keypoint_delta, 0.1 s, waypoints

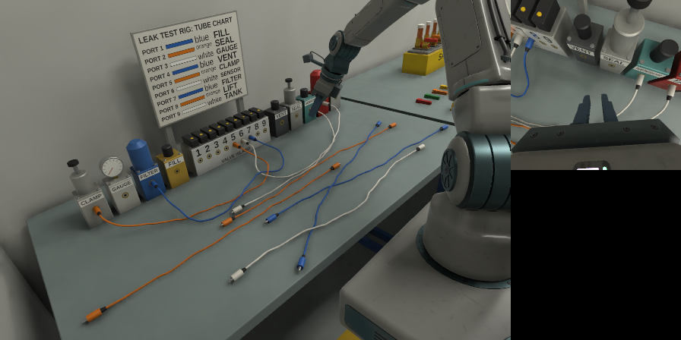R 140 416 1002, -38 90 20, 45 0 89, 20. Base. Camera 1353, -6 52 85, 99 12 0

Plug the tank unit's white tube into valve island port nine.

R485499477499500489492500492 B500500501
